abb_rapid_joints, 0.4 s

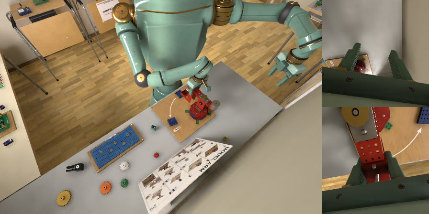R joints 63 -8 -78 94 112 -137 -66, 311 109 172, -3 -2 -100, 54 -84 0, 40. L joints 103 85 -87 108 138 -125 -14, 375 467 323, 0 0 -100, 99 17 0, 58. Torso joints 389. Base. Camera 821 -110 913, -49 2 -87, 7 100 -1
T_ROB_R: MoveAbsJ [62.8,-8.2,-78.0,93.8,111.8,-137.1,-66.5], vmax, fine, tool0;
T_ROB_R: g_MoveTo 39.7;
T_ROB_L: MoveAbsJ [102.9,85.4,-87.2,107.9,137.9,-124.8,-13.6], vmax, fine, tool0;
T_ROB_L: g_MoveTo 58.5;
Set_torso [389.3];
Set_base [0.0,0.0,0.0];

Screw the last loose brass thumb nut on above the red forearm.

T_ROB_R: MoveAbsJ [62.3,-8.1,-77.7,93.9,111.5,-137.0,-67.2], vmax, fine, tool0;
T_ROB_R: g_MoveTo 58.7;
Set_base [0.0,0.2,0.0];
